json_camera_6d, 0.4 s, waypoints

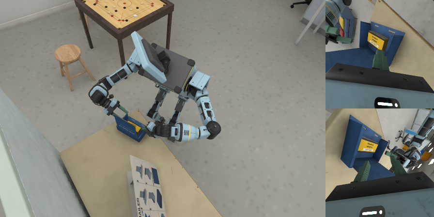R -267 47 1481, 74 59 33, 67 -65 -36, 59. L -125 141 1485, -68 1 73, 52 70 48, 0. Base. Camera 2251, 4 -55 -83
{"right": {"position": [-0.267, 0.047, 1.481], "rotation": [0.000, -0.486, 0.874, 0.674, -0.646, -0.359], "gripper": 0.059}, "left": {"position": [-0.125, 0.141, 1.485], "rotation": [0.507, -0.710, 0.489, 0.525, 0.704, 0.478], "gripper": 0.000}, "base": [0.000, 0.000, 0.000]}

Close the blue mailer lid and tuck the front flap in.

{"right": {"position": [-0.298, 0.024, 1.465], "rotation": [0.369, -0.646, 0.669, 0.443, -0.510, -0.737], "gripper": 0.056}, "left": {"position": [-0.125, 0.141, 1.485], "rotation": [0.507, -0.710, 0.488, 0.526, 0.704, 0.477], "gripper": 0.000}, "base": [0.000, 0.000, 0.000]}
